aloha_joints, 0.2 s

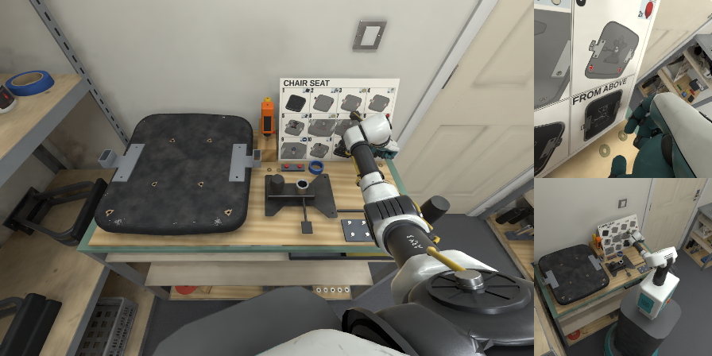R joints 34 31 52 -8 -73 68, 493 -617 57, 0 0 -100, 15 -99 0, 17, tips 17 25 106, 17 69 108, 7 43 74, -10 40 66, -21 39 59. Torso joints 381. Base. Head -20 50. Camera 73 -32 677, 59 -22 -78, -34 -94 0
[0.600, 0.547, 0.900, -0.144, -1.279, 1.185, 0.17, 0.017, 0.025, 0.106, 0.017, 0.069, 0.108, 0.007, 0.043, 0.074, -0.010, 0.040, 0.066, -0.021, 0.039, 0.059, 0.381, 0.000, 0.000, 0.000, -0.348, 0.873]

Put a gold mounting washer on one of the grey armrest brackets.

[0.604, 0.539, 0.871, -0.159, -1.250, 1.194, 0.18, 0.017, 0.025, 0.106, 0.017, 0.070, 0.108, 0.007, 0.043, 0.074, -0.010, 0.040, 0.066, -0.021, 0.039, 0.059, 0.381, 0.000, 0.000, 0.000, -0.347, 0.873]
